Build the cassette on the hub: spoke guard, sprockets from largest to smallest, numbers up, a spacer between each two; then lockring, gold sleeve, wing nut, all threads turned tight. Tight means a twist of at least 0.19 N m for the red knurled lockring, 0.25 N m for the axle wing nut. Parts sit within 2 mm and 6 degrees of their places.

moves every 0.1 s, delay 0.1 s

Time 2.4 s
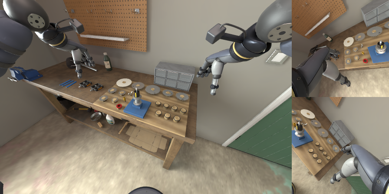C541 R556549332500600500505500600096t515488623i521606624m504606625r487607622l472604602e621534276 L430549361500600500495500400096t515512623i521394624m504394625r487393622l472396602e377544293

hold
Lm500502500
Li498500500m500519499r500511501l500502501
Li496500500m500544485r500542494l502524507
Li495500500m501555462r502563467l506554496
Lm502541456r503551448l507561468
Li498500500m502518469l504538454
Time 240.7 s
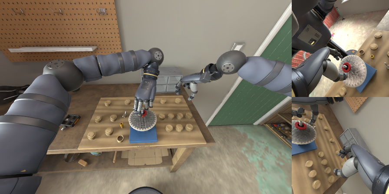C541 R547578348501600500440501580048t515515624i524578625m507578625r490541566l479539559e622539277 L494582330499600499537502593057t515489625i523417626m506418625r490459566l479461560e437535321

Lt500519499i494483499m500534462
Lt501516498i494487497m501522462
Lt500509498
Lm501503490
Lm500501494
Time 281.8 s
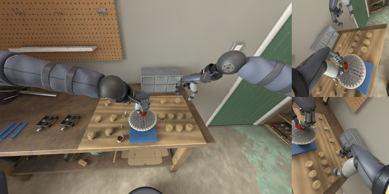C541 R547578348500600500440500580048t515515624i524578625m507578625r490541566l479539559e622539277 L494587331503600503438504422013t515470624i524441625m506441625r491459560l479459554e399519304

hold
Lt500501500i500496500m500497500r500500502l500500501
Lt500499500m500498500r500501503l500501503
Lt500498500m500498500l500501504
Lr500501503l500501503
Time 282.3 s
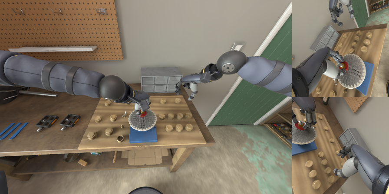C541 R547578348500600500440500580048t515515624i524578625m507578625r490541566l479539559e622539277 L494587331503600503438504422022t515473624i524436625m506436625r491460563l479460556e399519304

hold
L499499500l500500501
L499492500r499500501
L500484500
L500480500
L501481499
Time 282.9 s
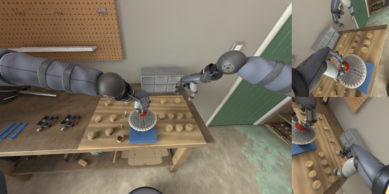C541 R547578348500600500440500580048t515515624i524578625m507578625r490541566l479539559e622539277 L494584331503600503438504421021t515472624i524435625m506435625r490460565l478461559e399517302

L500488500
L500496500
hold
hold
hold
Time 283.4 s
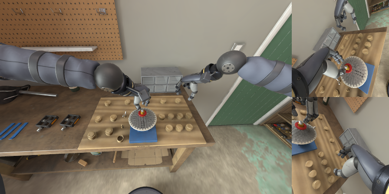C541 R547578348500600500440500580048t515515624i524578625m507578625r490541566l479539559e622539277 L494579331503600503438504421021t515472624i524435625m506435625r490460565l478461559e398515301

L496496503500505500500t500504500i500496500m500496500e494500495
L491493507500511500500i500495500m500495500
L484495513500518500500t500504500
L478503517500524500500
L474515521500528500500
